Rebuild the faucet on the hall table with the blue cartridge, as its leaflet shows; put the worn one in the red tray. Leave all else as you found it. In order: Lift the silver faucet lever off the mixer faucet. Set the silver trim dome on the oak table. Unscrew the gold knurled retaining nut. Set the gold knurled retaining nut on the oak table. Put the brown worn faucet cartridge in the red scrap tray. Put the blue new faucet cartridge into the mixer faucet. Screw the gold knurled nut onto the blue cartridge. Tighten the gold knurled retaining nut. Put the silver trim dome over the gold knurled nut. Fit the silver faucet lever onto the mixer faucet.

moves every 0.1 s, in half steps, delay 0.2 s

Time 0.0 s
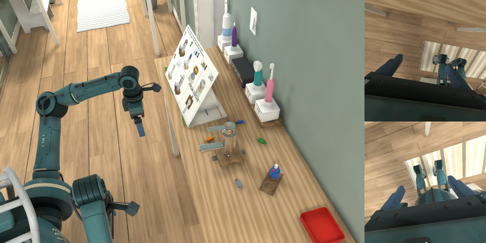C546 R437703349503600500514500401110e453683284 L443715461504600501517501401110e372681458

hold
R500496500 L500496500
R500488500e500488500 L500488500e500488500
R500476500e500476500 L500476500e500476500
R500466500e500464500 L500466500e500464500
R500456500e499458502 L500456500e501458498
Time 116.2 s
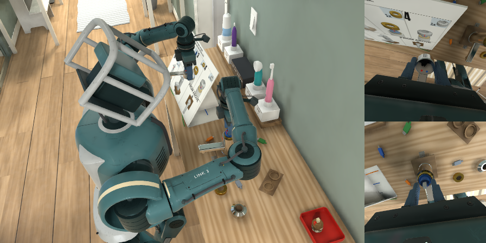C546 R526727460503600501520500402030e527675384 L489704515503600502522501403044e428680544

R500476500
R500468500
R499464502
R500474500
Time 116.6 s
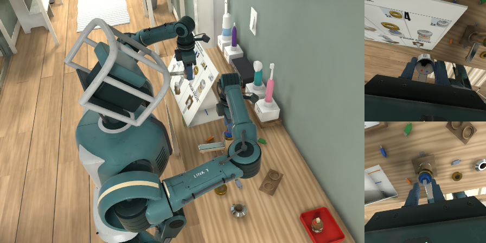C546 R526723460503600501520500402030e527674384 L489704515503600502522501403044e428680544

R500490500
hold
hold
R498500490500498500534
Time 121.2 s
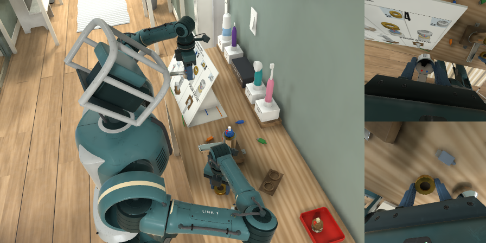C546 R514765419502600503588500453048e532696347 L489704515503600502522501403044e428680544

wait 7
R500492500
R500482500
R500468500
R500460500
R500450500
R500442500
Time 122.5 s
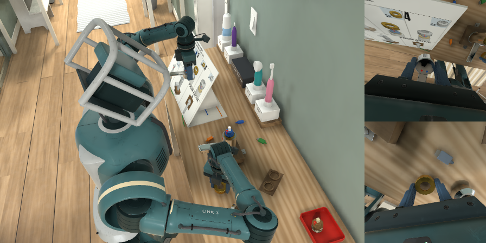C546 R514763419502600503588500453048e532694347 L489704515503600502522501403044e428680544

R500438500
R501438503
R503440508
R503442517
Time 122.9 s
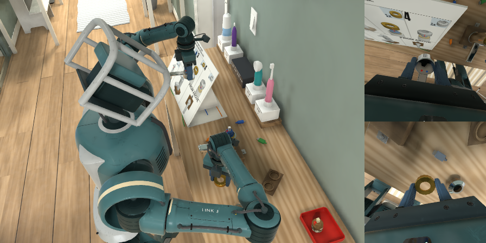C546 R514750419502600503588500453048e533688346 L489704515503600502522501403044e428680544

R506444525
R509448533
R512454541
R514460546
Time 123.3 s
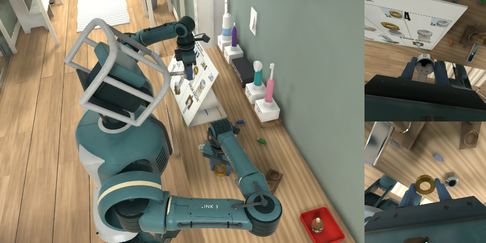C546 R514738422502600503588500453048e534681349 L489704515503600502522501403044e428680544

R513462548
R515462549
R515462549
R513464548
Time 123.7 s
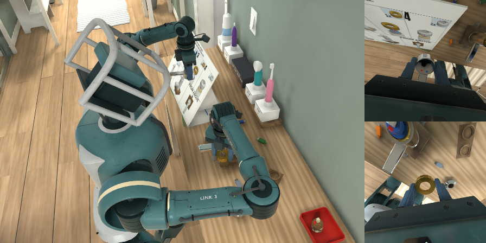C546 R517728432502600502588500453048e534677358 L489704515503600502522501403044e428680544

R513464548
R513466548
R516468551
R517474554
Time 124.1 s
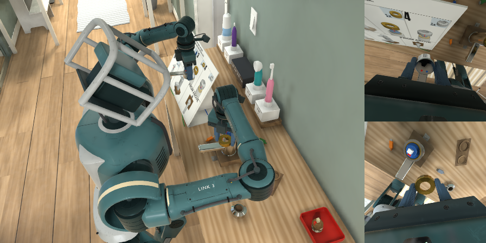C546 R520720442502600502588500453048e532672368 L489704515503600502522501403044e428680544

R515484558
R514496555
R510514540
R508526526
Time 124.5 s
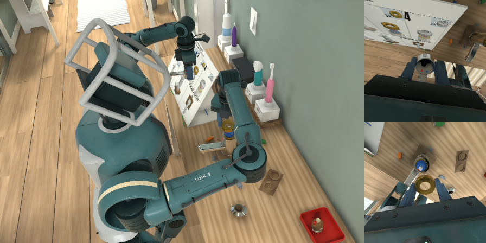C546 R524714454501600502588500453048e529669379 L489704515503600502522501403044e428680544

R503528512
R501522503
R498512499
R500504500
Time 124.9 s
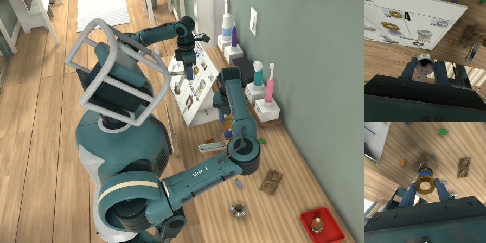C546 R525719460502600503588500453048e527671385 L489704515503600502522501403044e428680544

hold
hold
R500508500
R501516498
R501520498
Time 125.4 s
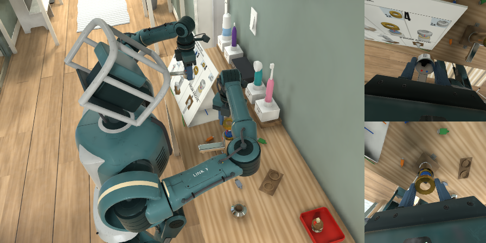C546 R525720460502600503588500453048e527672385 L489704515503600502522501403044e428680544

R501520498
R500520500
R502518501
R502514501
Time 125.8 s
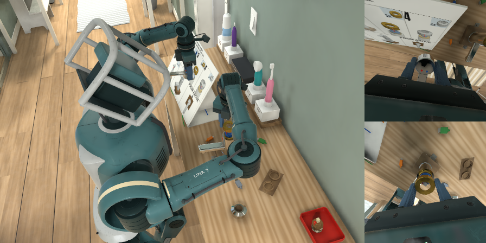C546 R525724460502600503588500453048e527674384 L489704515503600502522501403044e428680544

R500510500
hold
hold
hold
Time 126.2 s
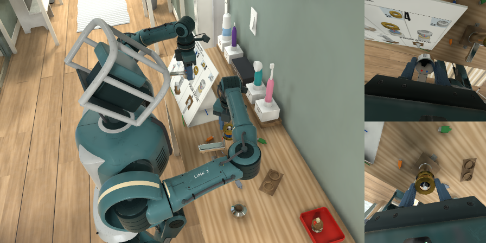C546 R525727460502600503588500453048e527676384 L489704515503600502522501403044e428680544

R500500500
R502502501
R502504501
R500506500
R500506500
R501504498
